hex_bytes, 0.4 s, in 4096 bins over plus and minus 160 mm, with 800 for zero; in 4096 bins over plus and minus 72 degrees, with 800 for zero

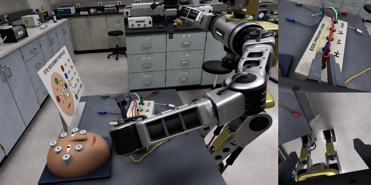R 147 210 1003, 0 100 0, 6 0 100, 110. L -39 389 501, 1 50 87, 100 0 -2, 11. Base. Camera 487, -2 48 88, 100 5 0

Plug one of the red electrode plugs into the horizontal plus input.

8008008008008008000007BD7F681A800800800FFF800800800
